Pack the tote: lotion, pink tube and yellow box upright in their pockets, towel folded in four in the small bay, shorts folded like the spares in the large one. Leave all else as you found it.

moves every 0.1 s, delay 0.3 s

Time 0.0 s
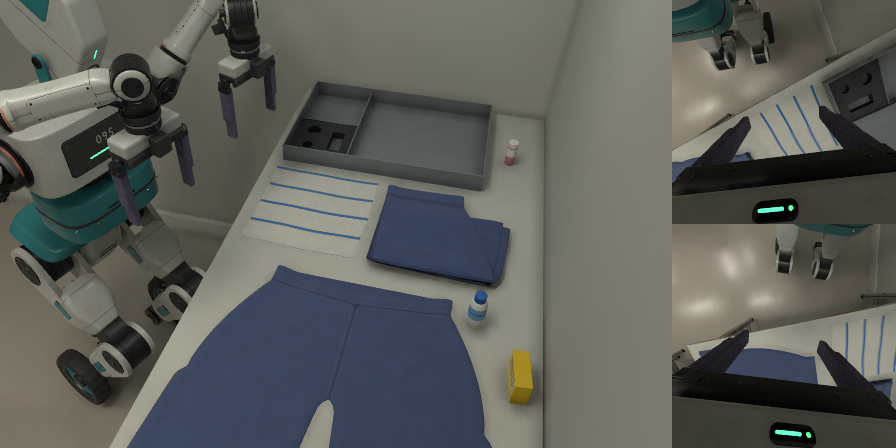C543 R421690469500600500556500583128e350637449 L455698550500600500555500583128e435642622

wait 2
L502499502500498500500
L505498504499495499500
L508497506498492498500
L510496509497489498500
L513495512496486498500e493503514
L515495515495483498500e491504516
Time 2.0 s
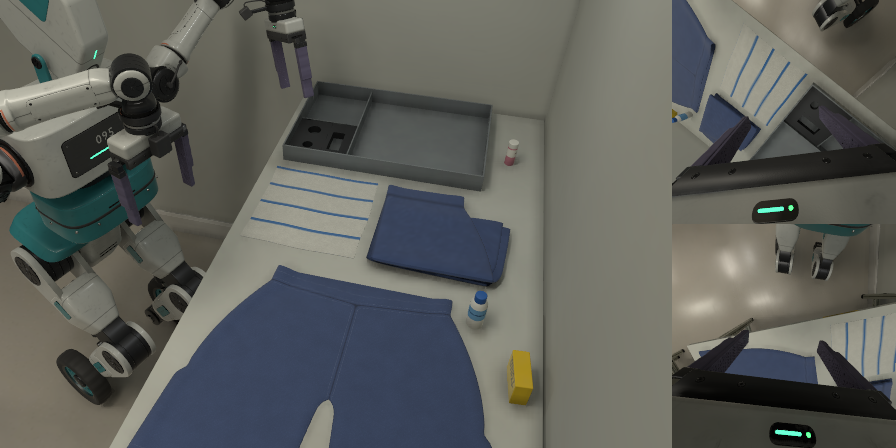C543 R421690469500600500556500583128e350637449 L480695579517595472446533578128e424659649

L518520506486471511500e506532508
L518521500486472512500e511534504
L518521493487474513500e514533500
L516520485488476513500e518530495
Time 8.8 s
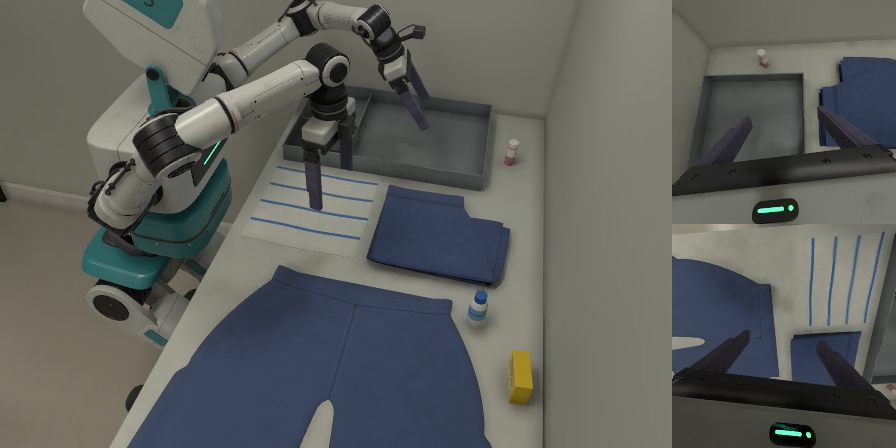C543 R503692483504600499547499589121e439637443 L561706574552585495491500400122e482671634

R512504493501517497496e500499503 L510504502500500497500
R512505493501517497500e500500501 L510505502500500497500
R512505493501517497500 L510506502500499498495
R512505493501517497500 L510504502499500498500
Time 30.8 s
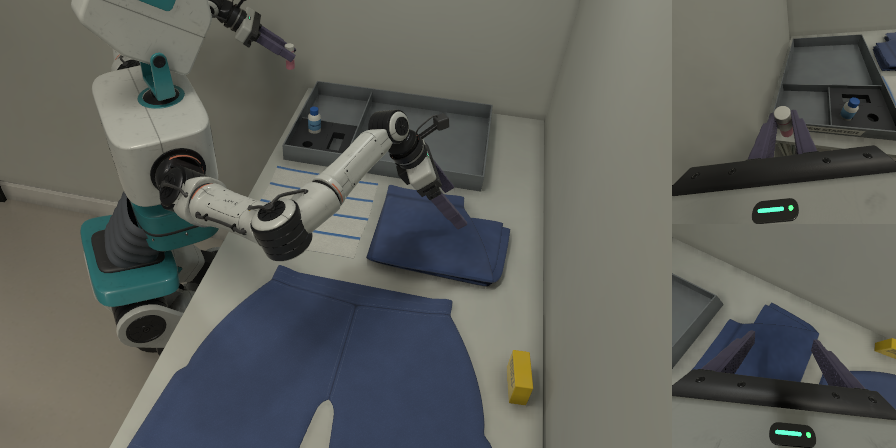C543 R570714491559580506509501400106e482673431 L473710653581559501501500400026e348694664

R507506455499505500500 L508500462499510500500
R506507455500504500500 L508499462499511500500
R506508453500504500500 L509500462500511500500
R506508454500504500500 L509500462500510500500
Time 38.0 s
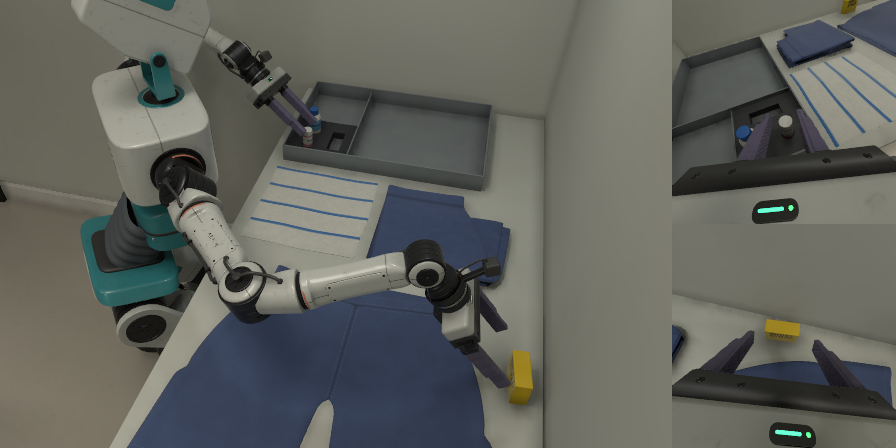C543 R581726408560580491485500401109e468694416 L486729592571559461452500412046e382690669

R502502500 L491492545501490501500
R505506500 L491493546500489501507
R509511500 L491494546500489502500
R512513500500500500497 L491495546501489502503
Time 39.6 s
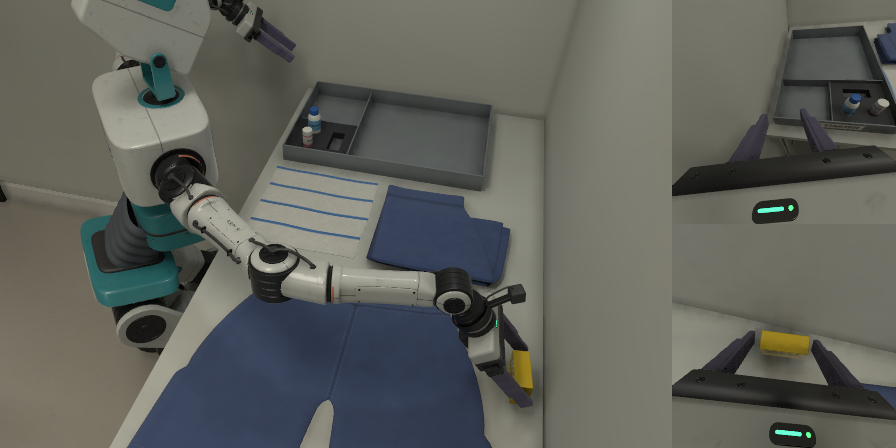C543 R594742407560580491485500401106e479690424 L472710657577564501501500400060e350693665

hold
hold
L501499499
hold
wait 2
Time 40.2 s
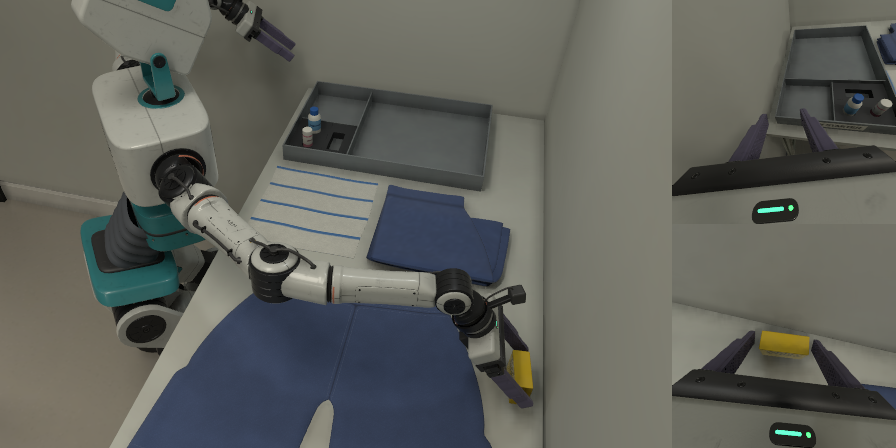C543 R594742407560580491485500401106e479690424 L471710658577564501502500400060e350693664

R500500500500500500495
hold
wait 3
R500500500500500500495
hold
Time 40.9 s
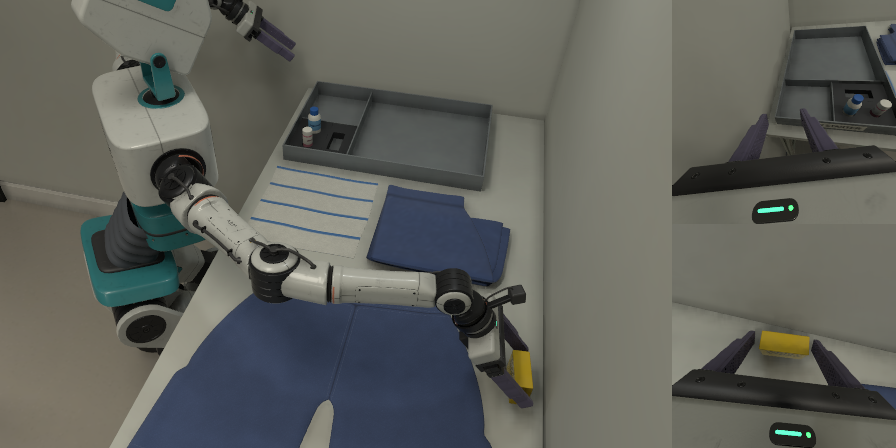C543 R594742407560580491485500401102e479690424 L472710658577564501502500400060e350693665

R500500500500500500495
hold
R500500500500500500495
hold
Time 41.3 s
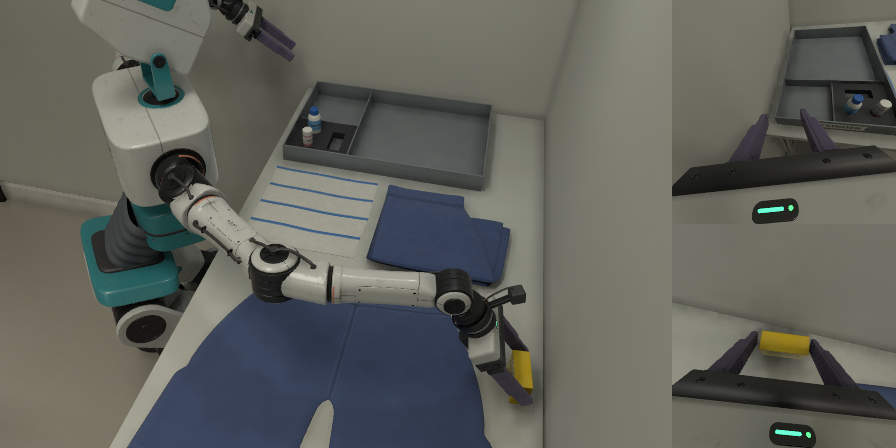C543 R594742407560580491485500401091e479690424 L471710658577564501502500400060e350693665

R500500500500500500495
hold
R500500500500500500495
hold
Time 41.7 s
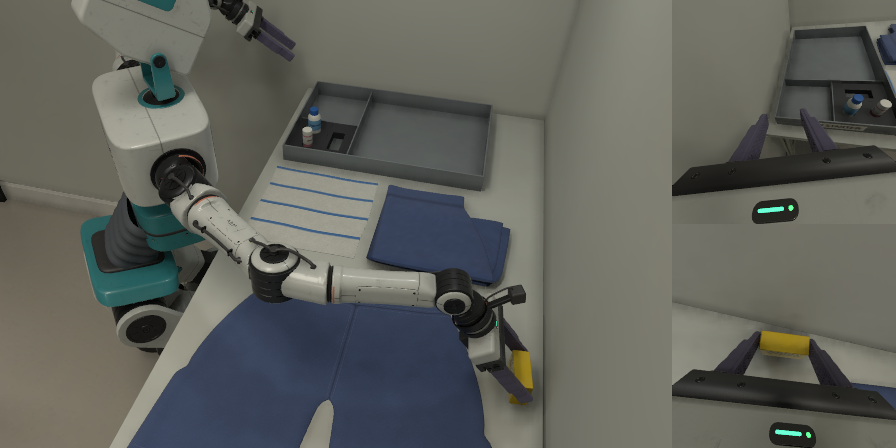C543 R594742407560580491485500401081e479690424 L471710658577564501502500400060e350693665

hold
R500500500500500500495
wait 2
R499492500500499500500
R498482501
R497470503
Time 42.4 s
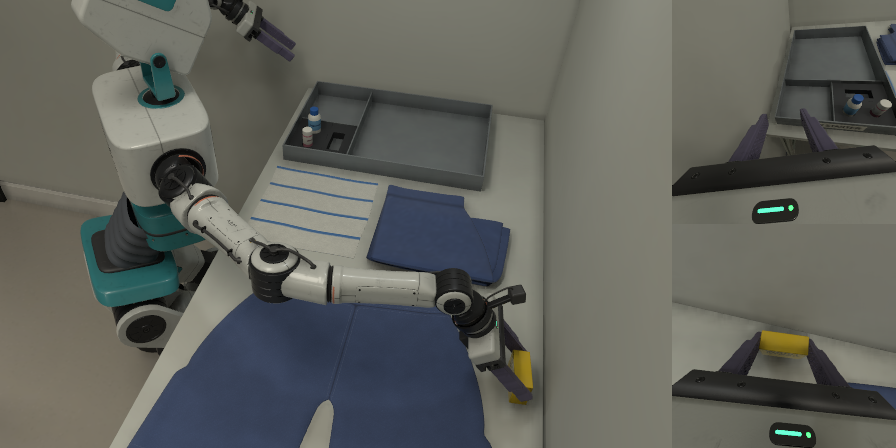C543 R594742407560580491485500401079e479690424 L471710658577564501502500400060e350693665

R496463507
R493465518
R489473531
R487484539500501501500
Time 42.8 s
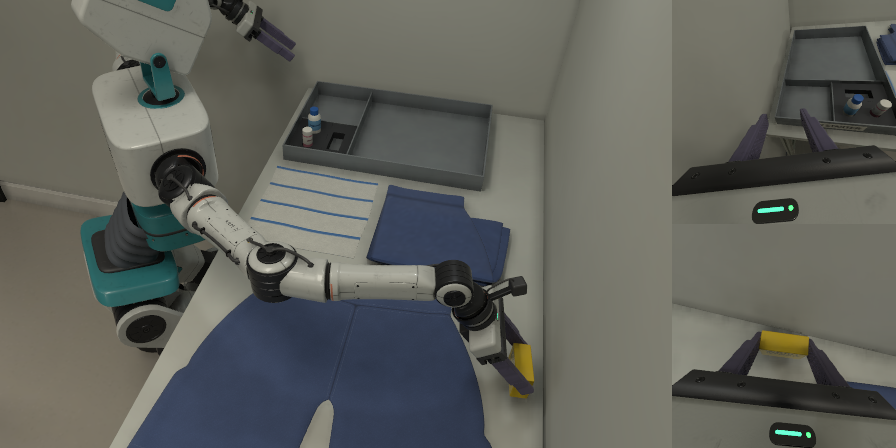C543 R593735408560580492486500401079e478689424 L472710658577564501502500400060e350693665

R486492543
R486497545e496499497
R486498546501500500500e497497498
R486498546
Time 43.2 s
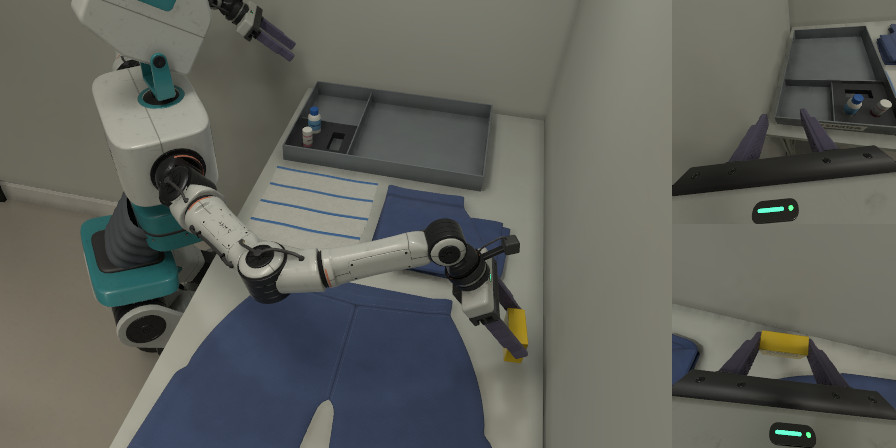C543 R589723420560580491485500401079e476688422 L471710658577564501502500400060e350693665

R486498546
R486498546500500501500
R486497546
R486498545
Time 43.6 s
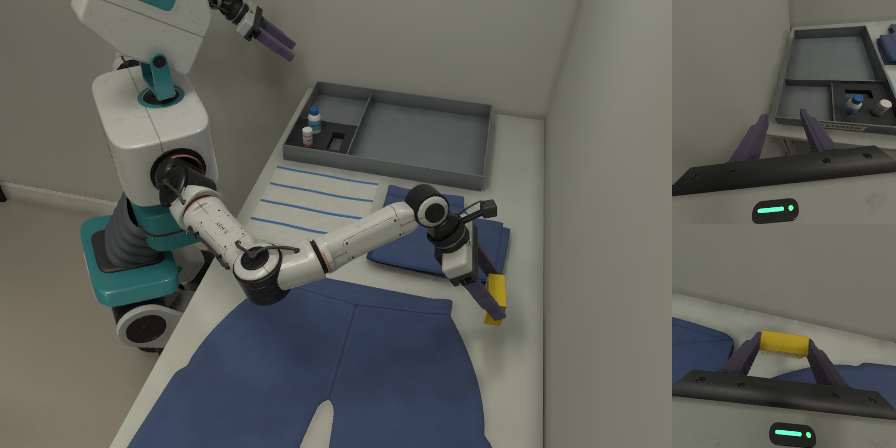C543 R583722439560580491484500401078e474687421 L471710658577564501502500400060e350693665

R486498545501501500500
R486497545e511486513
R486497545e511482515
R485497545
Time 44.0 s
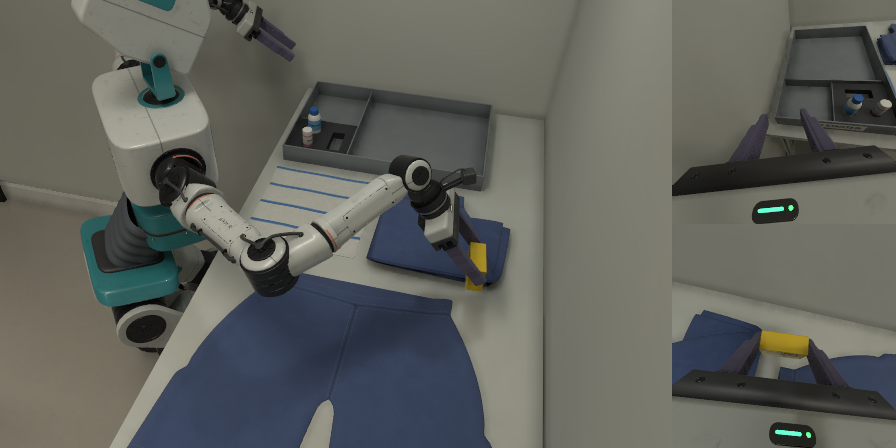C543 R577721460559580490484500401078e478684424 L471710658577564502502500400060e350693665

R484498545500500501500
R484498544
R483497544500501500500
R482498544
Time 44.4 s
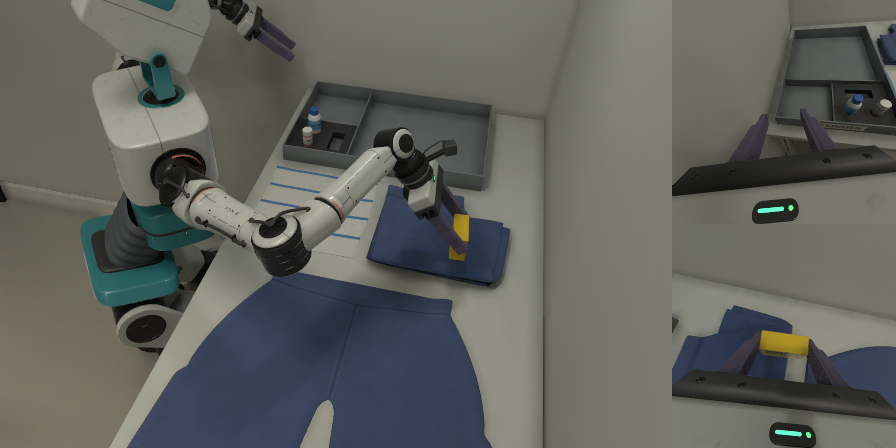C543 R571719479560580490483500402078e483678430 L471710658577564502502500400060e350693665

R481498544e511483527
R480499543e510483529
R480498542e510485530
R479499543501501500500e510486532
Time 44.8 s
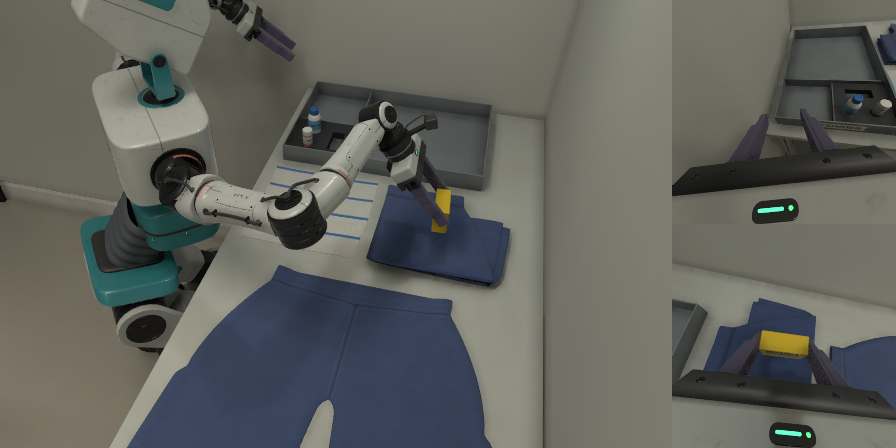C543 R564718499559580489481500402078e489671440 L471710658577564502502500400060e350693665

R478500542e509487535
R477499542e507488536
R477499541500500501500e505489537
R477499541e503490538
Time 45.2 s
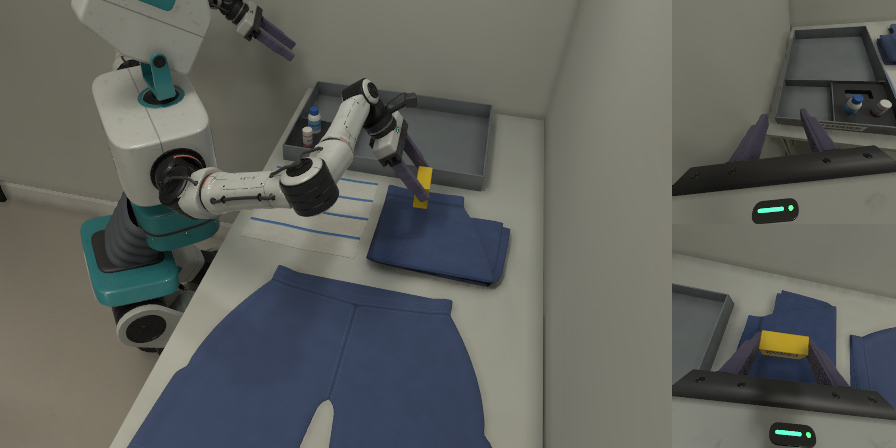C543 R555718518559580489481500402078e494664454 L472709658577564502502500400060e350693665

R476499540500501500500e502491539 L500500500
R474500540e500492539
R474500539e498493539
R473500539e496494539
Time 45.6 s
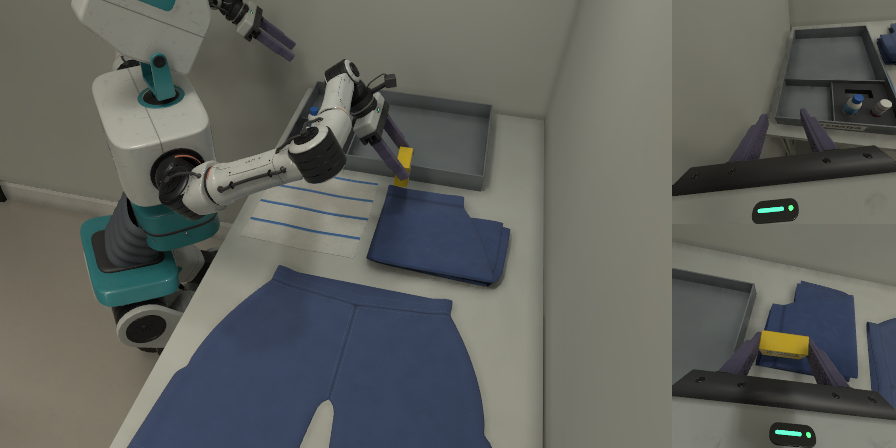C543 R545717536559580488480500402078e496659470 L471710658577564502502500400060e350693665

R472500539501501500500e494496540
R472500538e491497540
R473500538
R473499538500500500500
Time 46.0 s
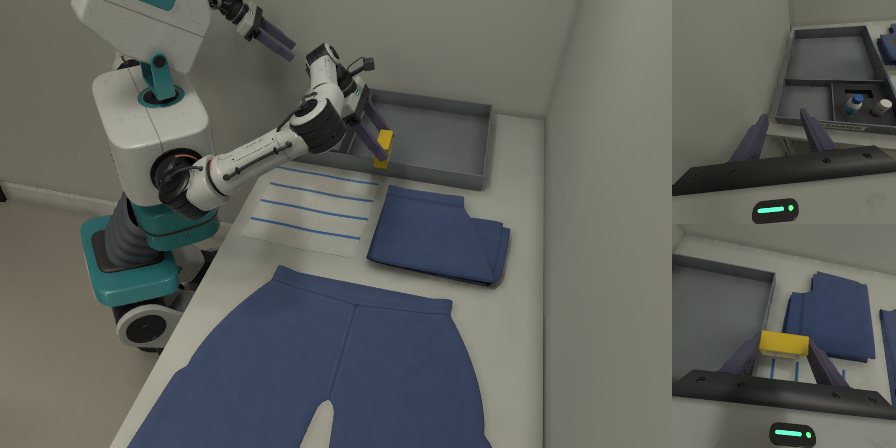C543 R534717554559580487479500402078e496656488 L472710658577564502502500400060e350693665

R472500538
R472501539
R472501538501501500500
R473504538
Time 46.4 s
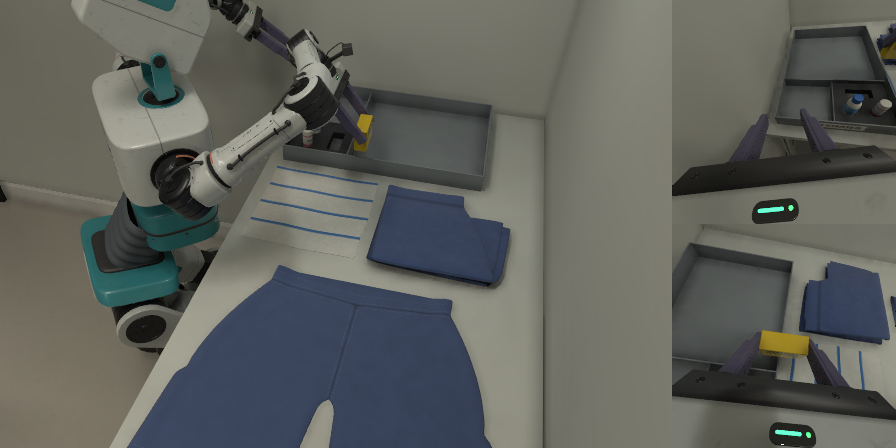C543 R522717571558580487478500403078e491655506 L471710658577564502502500400060e350693665

R475508535
R482519524
R491528513
R497526505500500500500
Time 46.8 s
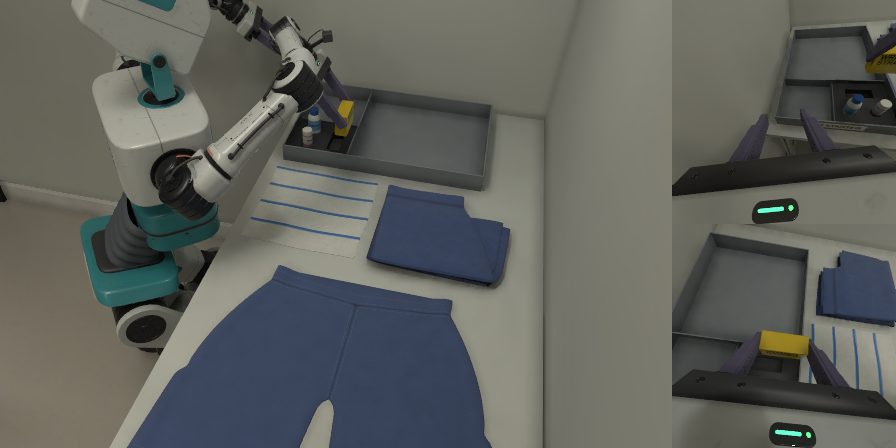C543 R510718588558580486476500403078e483658523 L471710658577564502502500400060e350693665

R499518501
R500508500
hold
hold
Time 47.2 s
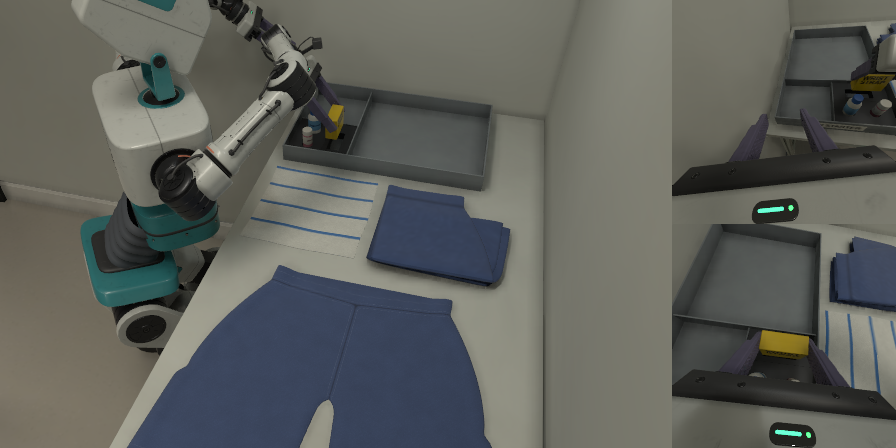C543 R505728595558580486476500403079e480663532 L472710658577564502502500400060e350693665

R500500500
hold
R500501500
R501503500500501499500
R501505501
R501507501
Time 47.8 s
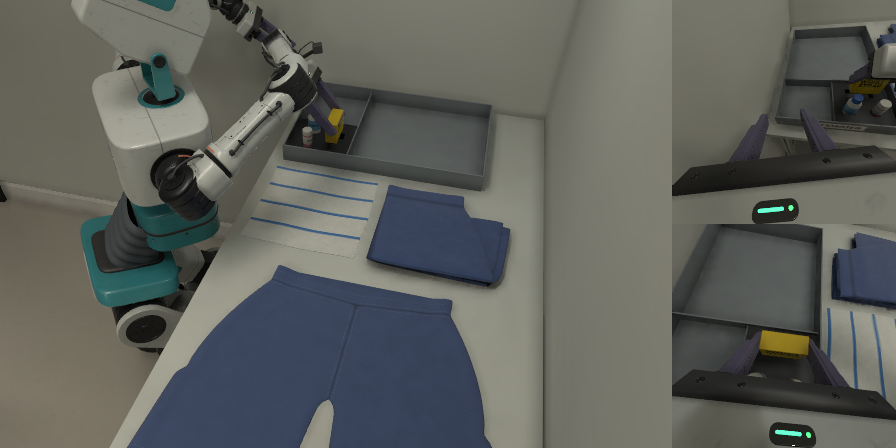C543 R505730595558580486476500403079e481664532 L471710658577564501502500400060e350693665

R502508501
R502507501
R501505501
R500503500
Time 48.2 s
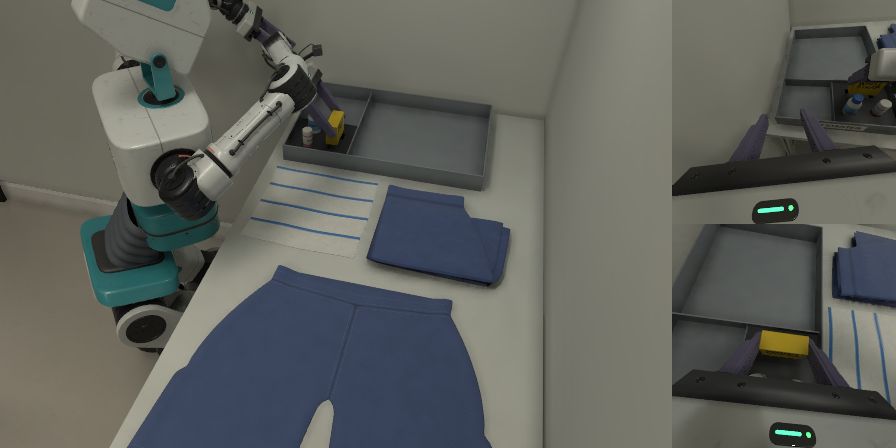C543 R505732595559580485475500403079e481665533 L471710658577564501502500400060e350693665

hold
hold
R500500500
hold
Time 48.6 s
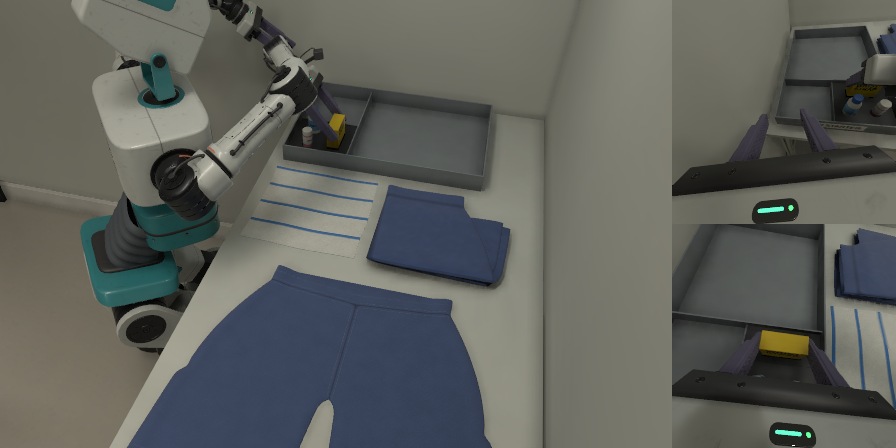C543 R506735596559580485475500403079e481667533 L471710658577564501502500400060e350693665

hold
R500501500
R500502500499500501500
R500503500
R500504500
R500505500
R500506500
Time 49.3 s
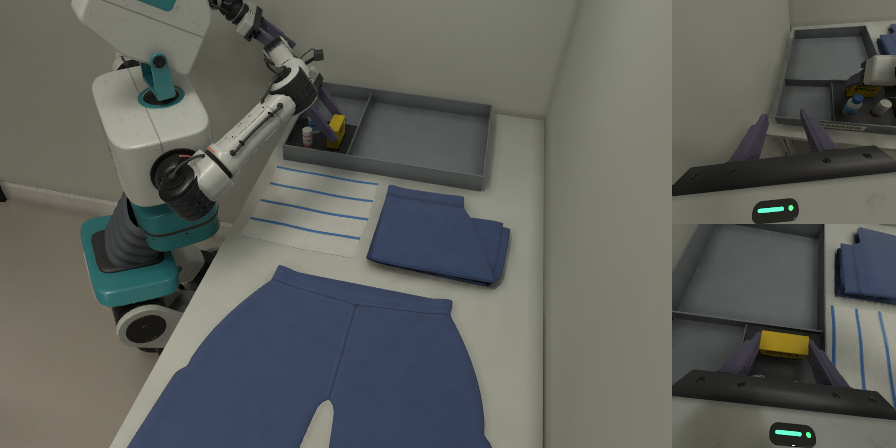C543 R506735595558580485475500403079e481667533 L471710658577564501502500400060e350693665

R500506500
R500505500
R500505500
R500505500
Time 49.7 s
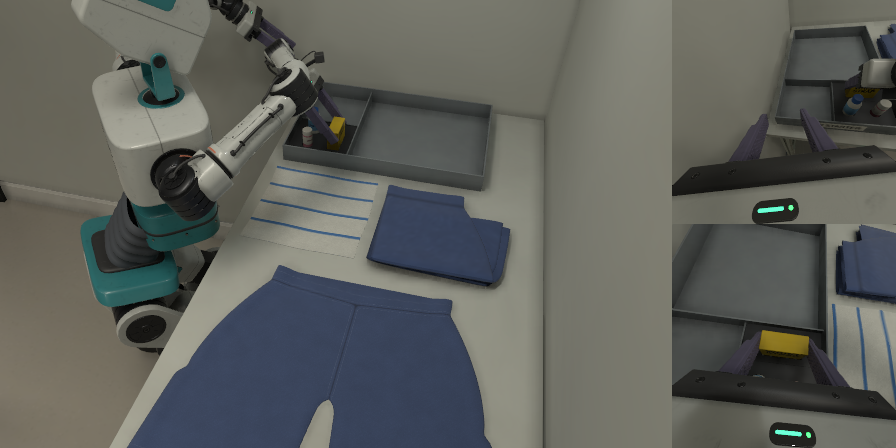C543 R506738595558580485475499403079e481668534 L471710658577564501502500400060e350693665

R500505500
R500504500
R500503500
hold
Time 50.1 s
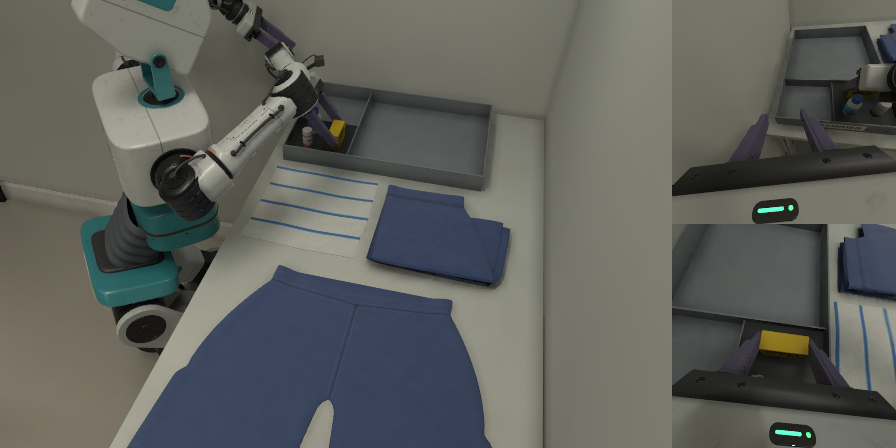C543 R506740595558580485475499403079e481669534 L471710658577564501502500400060e350693665

R500501500
hold
hold
R500501500500500500520
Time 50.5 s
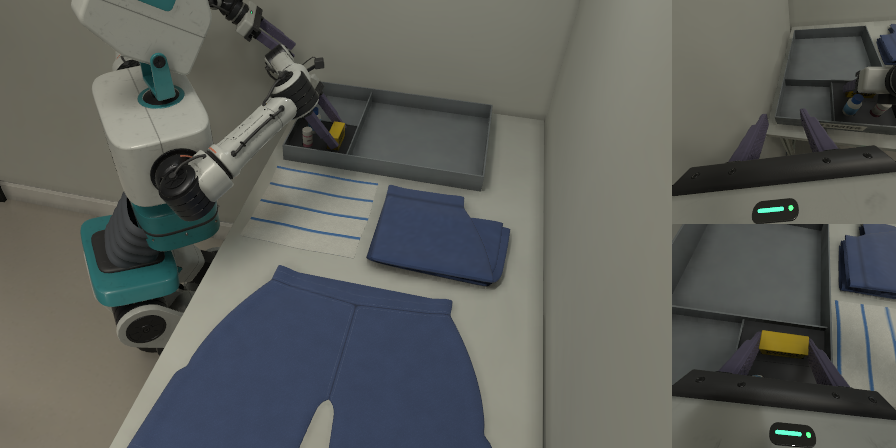C543 R506741595558580485475500403079e482670534 L471710658577564501502500400060e350693665

hold
hold
hold
hold
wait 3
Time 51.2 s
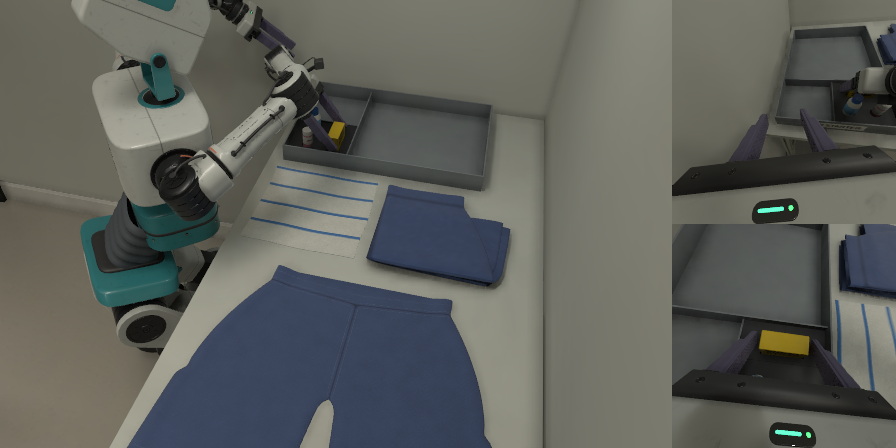C543 R506742595558580485475500403099e482670534 L471710658577564501502500400060e350693665

R498493501
R496484502501499500500
R493473502
R490466499500499501495
R489463492499497503500
R490466483498494504486
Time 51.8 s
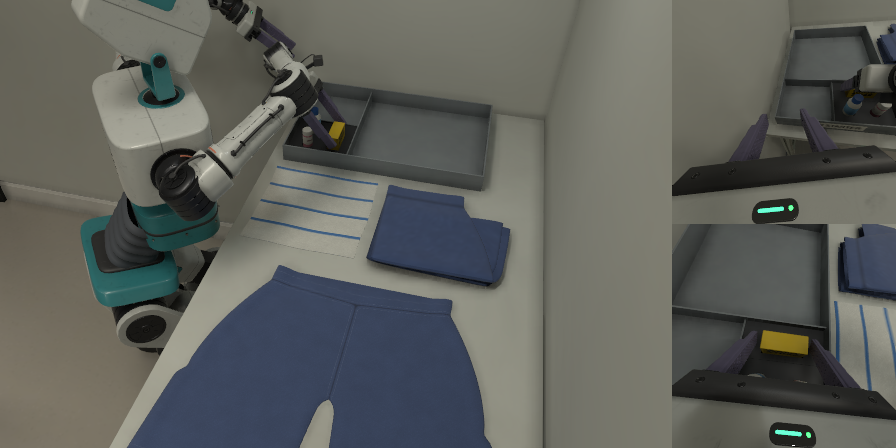C543 R505738596558580486476500403099e481668534 L471710658577564501502500400060e350693665

R492476474497490507500
R494485467496488509492
R495489464496488509500
R495490464496487509492
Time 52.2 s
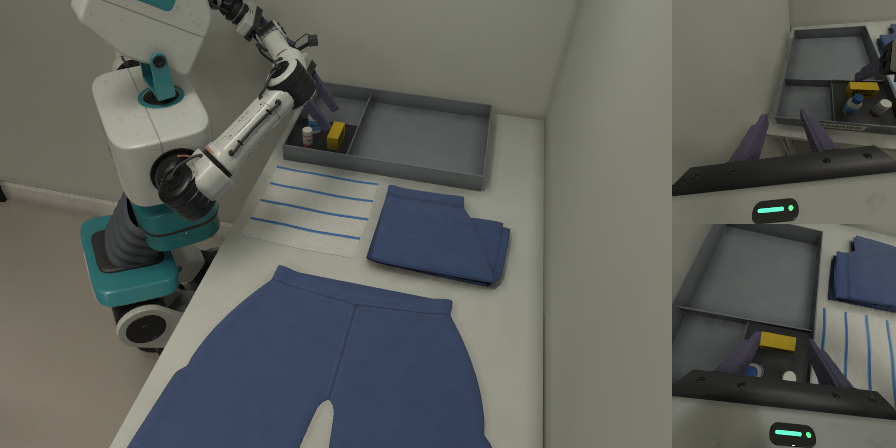C543 R501723593556582488481499402085e481660528 L471710658577564501502500400060e350693665

R495491464496487509500
R495491464496487509494e513496459
R496492466496488509500
R496493470496489508500
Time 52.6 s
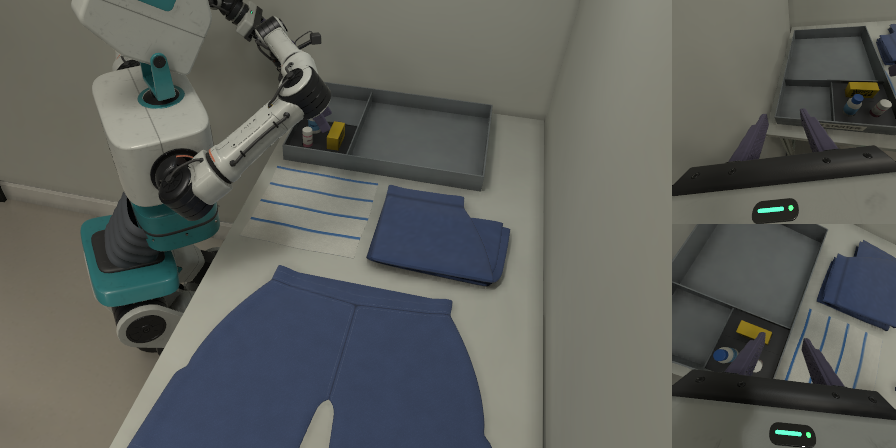C543 R498717578547588494501493400069e489655510 L471710658577564501502500400060e350693664

R497495479497492505500
R498497487498495503500
R499498493499498502500
R500500497499500501497
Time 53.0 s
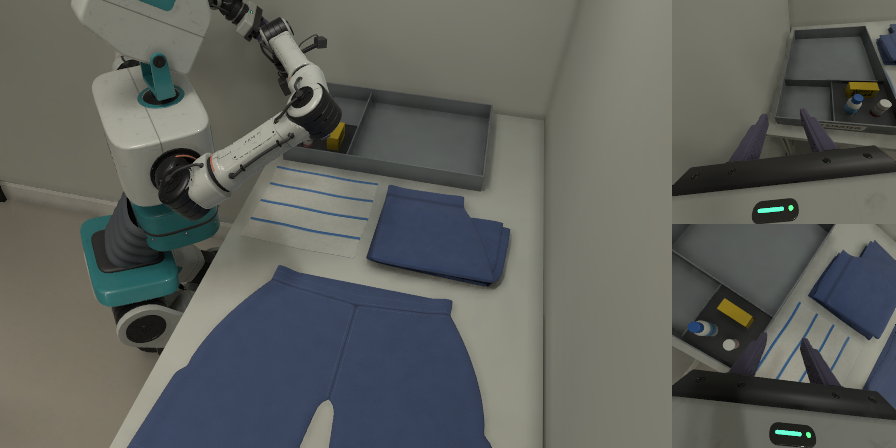C543 R496713563537593498521489403063e494655493 L471710658577564501502500400060e350693664

hold
R500500501500500500500
hold
hold
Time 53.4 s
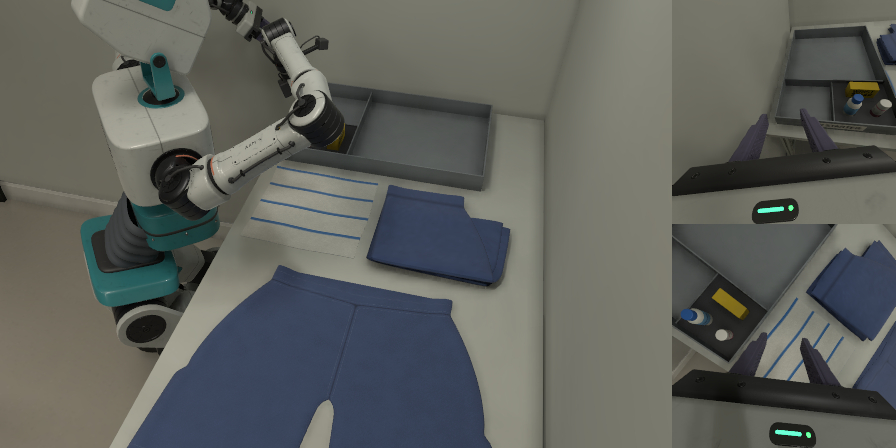C543 R495712559534594498526489404063e495655489 L471710658577564501502500400060e350693664

hold
hold
B499500496
B497500486
B495500472
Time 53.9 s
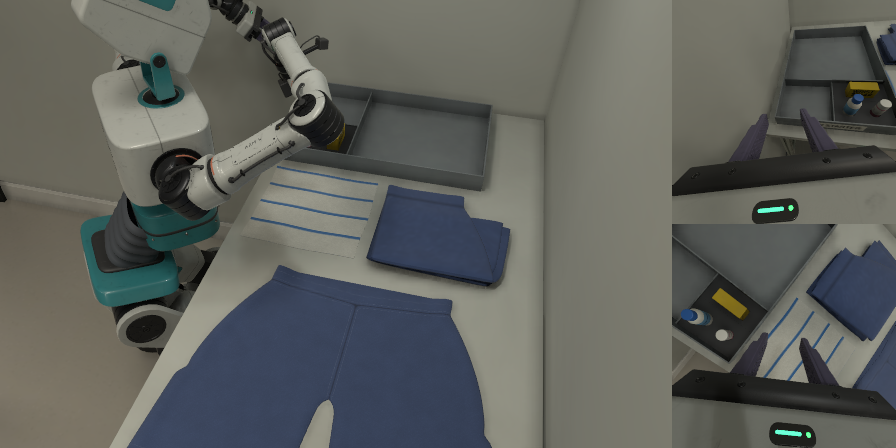C543 R495712560534594498526489404060e495655490 L471710658577564501502500400060e350693665

R500500499 L501500499 B492500457
R501500498 B490501445
B488501436
L500500499 B487501431
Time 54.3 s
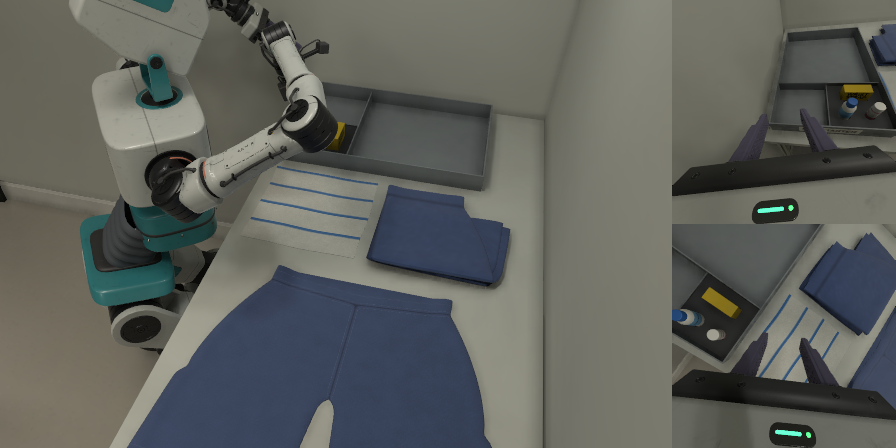C543 R495712553534594496520489403060e492655485 L477710652577564497496500400060e354693666

B487501429
R499500500500501500500 B488501431
B489500437
R500500500 B490500445
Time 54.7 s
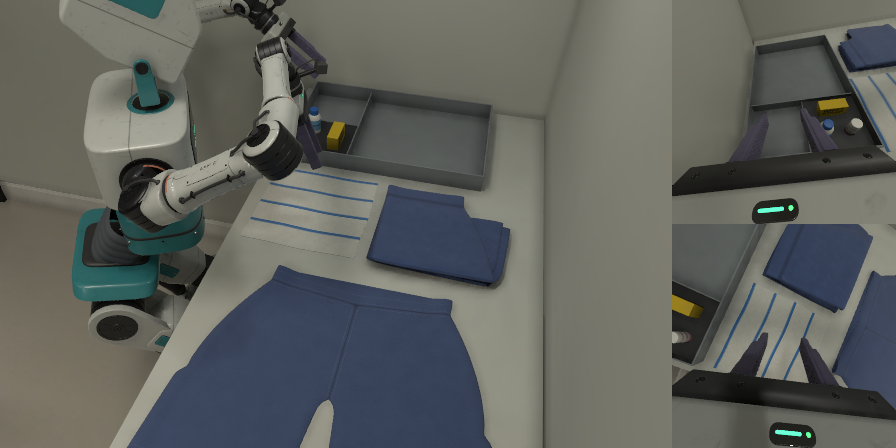C543 R492712530532594490500489401060e477655465 L495710631575564482476500403060e376693669

B492500456
L500499501 B494501469
R501500501 L500500502 B497500484
R501500502500499500500 L499500502
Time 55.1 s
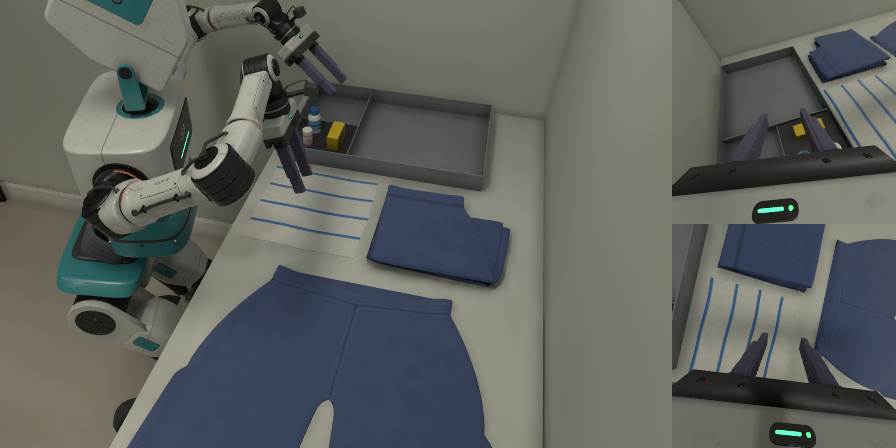C543 R486712509530594484481489402060e457655448 L507710608570564468459500409060e398693667

hold
hold
hold
hold
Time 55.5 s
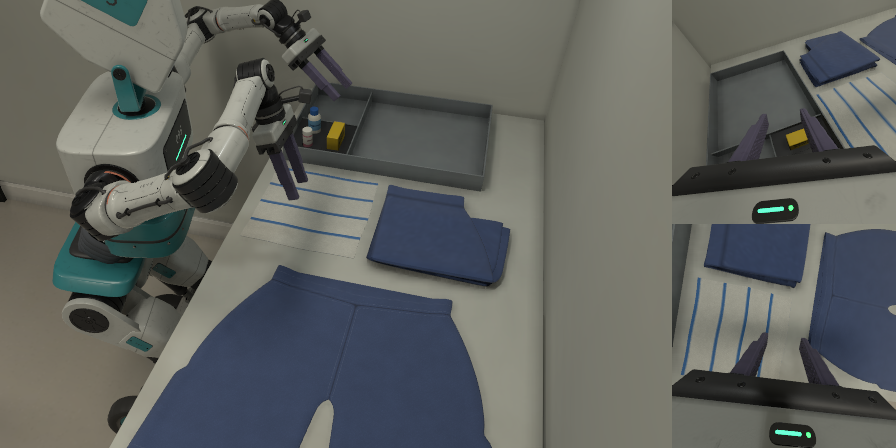C543 R484712505529594483478489403060e451655443 L509710603569564466455500411060e404693666

R498501500499498501500 L498501498503502501500
R496503501499495502500 L495503495506504502497
R494505501499491503500 L492504492509505502500
R492506501499488504497 L490506489512507503500
R491506502498486505500 L489507488514508504500
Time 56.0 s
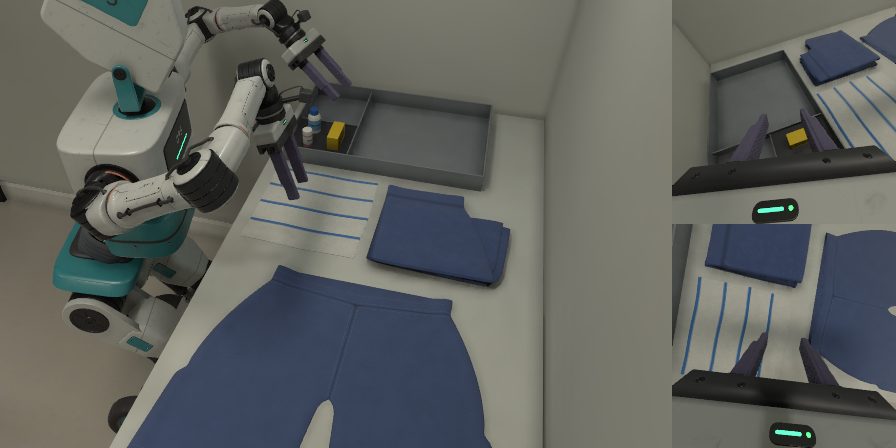C543 R484712505529594483479488403060e451655443 L508710603568565466454501411060e404693666

R491507502498485506500 L488507487514509504500
R490507502499485505500 L487506487513510505500
R489507501499485505496 L487506487513511505496
R490507502499484505500 L487507487513511505500
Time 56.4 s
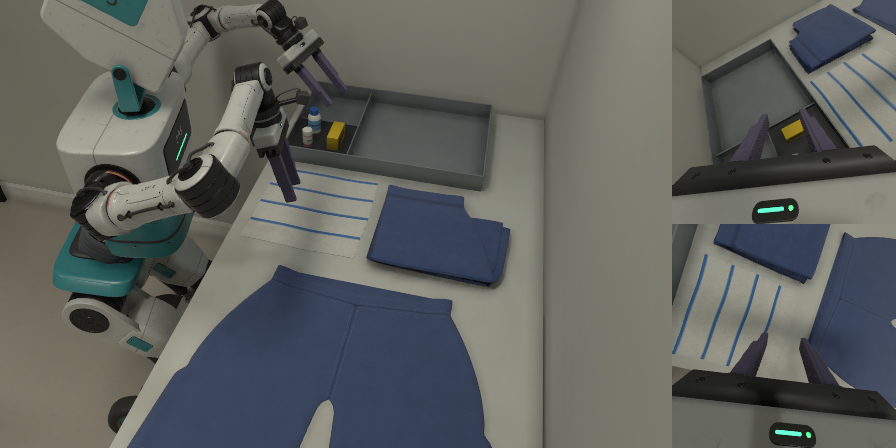C543 R480715506526595485497486401056e452658442 L504712599562573471445514418057e410691665

R490507502499484505500 L487507487513511506500
R490507502499485505500 L487507487512511506500
R490507502500485505497 L487507486511512506496
R490507502500484505500 L487507486511512507500
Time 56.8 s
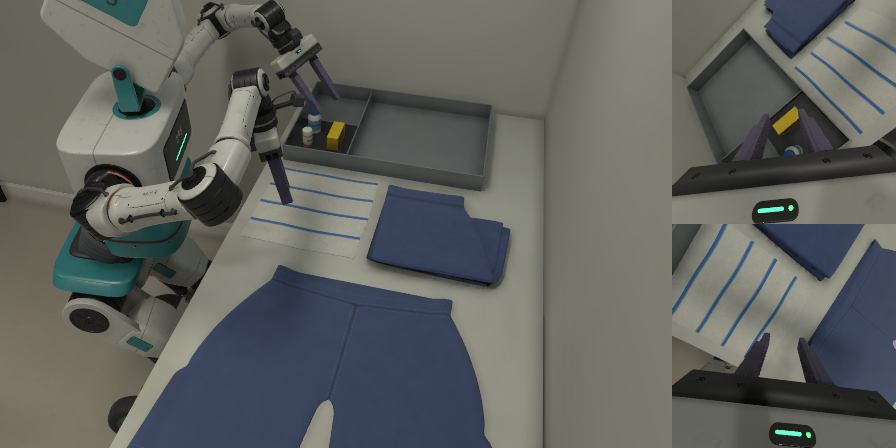C543 R476718507522597489521484404053e453661440 L498715593553582478432525432053e418688662

R490507501499484505500 L487506487510512507500
R490507501499485504500 L486506487509513508500
R490507502500485504497 L486506487509513508497e518488487
R490506502500484504500 L486506486509513508500
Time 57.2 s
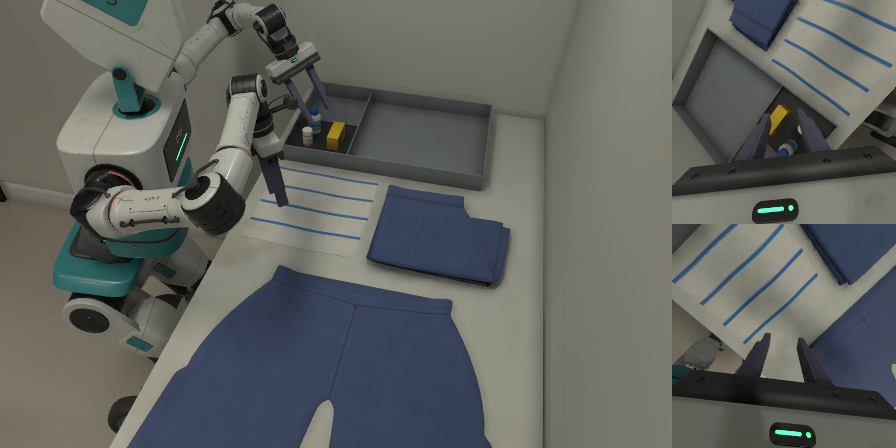C543 R472721508517598493545486412050e454664438 L492718587542590485418529450049e428684658

R490506501500484504500 L486506486508513508500
R490507501500485504500 L486506486507514508500
R490507502500485505496 L487506486506514509496
R490507502500484505500 L486506486505514509500
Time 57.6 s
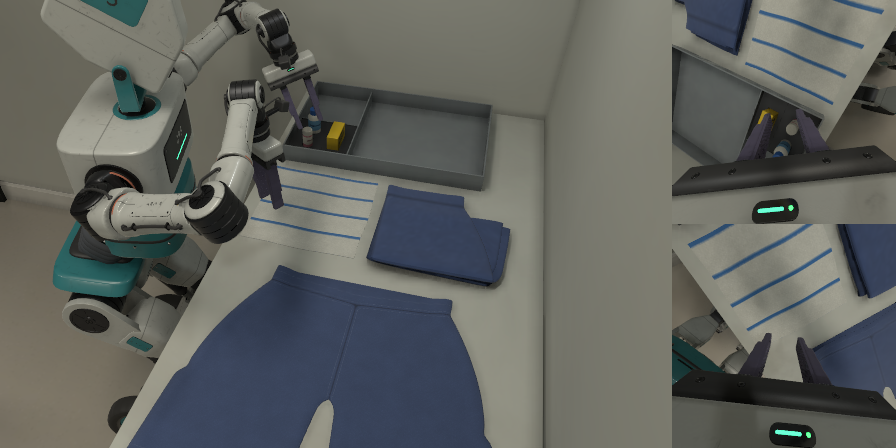C543 R467724509512599496565489425047e455668437 L486720582528595491407525471046e436679652

R490507501500484504500 L486507486505514509500
R489510501501485503500e501506497 L486510486504514509500
R490513502501485503500 L486516486503514508500
R491522502500485503500 L486529489502513507500
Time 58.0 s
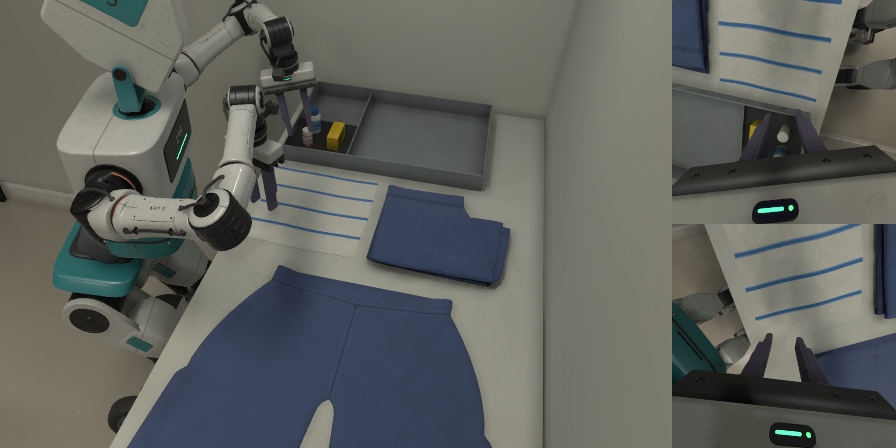C543 R463727509506600498582494443043e456672437 L480723576514599496401514494042e443677646

R491530501500486503497 L489540492501511504497
R493534501500489502500 L492542495500507502497
R496533501501493501500 L494537497500505501497
R497525501500496500500 L496527498500503500497
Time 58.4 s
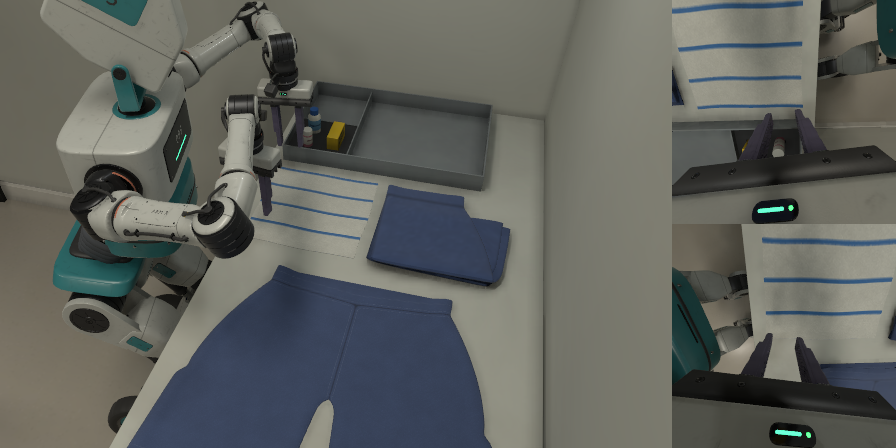C543 R458733510502600500593498463043e457676436 L474731570502600500401502515042e450679640

R498516500500498500500 L497517499e500504500
R499508500 L499507500
L500502500
L500500500500501500500
